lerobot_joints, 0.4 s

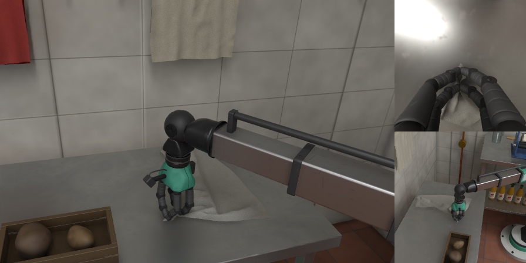R joints -38 157 157 2 -89 16, 678 494 736, -1 4 -100, 93 36 1, 0, tips 18 -4 148, 18 6 148, -18 5 146, -18 -5 146. Torso joints 651. Camera -31 702 1350, 84 -31 -46, -32 -95 5
{"j1.pos": -37.6, "j2.pos": 157.5, "j3.pos": 157.5, "j4.pos": 2.0, "j5.pos": -89.0, "j6.pos": 16.5, "grip.pos": 0, "thumb_x.pos": 18.4, "thumb_y.pos": -4.0, "thumb_z.pos": 147.9, "index_x.pos": 18.4, "index_y.pos": 6.2, "index_z.pos": 148.2, "middle_x.pos": -18.4, "middle_y.pos": 4.7, "middle_z.pos": 146.4, "ring_x.pos": -18.4, "ring_y.pos": -5.4, "ring_z.pos": 146.3, "t1.pos": 651.0}

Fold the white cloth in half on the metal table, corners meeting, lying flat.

{"j1.pos": -36.0, "j2.pos": 155.1, "j3.pos": 155.1, "j4.pos": 7.0, "j5.pos": -88.0, "j6.pos": 14.8, "grip.pos": 0, "thumb_x.pos": 18.4, "thumb_y.pos": 26.8, "thumb_z.pos": 127.2, "index_x.pos": 18.4, "index_y.pos": -36.6, "index_z.pos": 116.5, "middle_x.pos": -18.4, "middle_y.pos": -32.7, "middle_z.pos": 118.9, "ring_x.pos": -18.4, "ring_y.pos": 31.1, "ring_z.pos": 119.9, "t1.pos": 650.6}
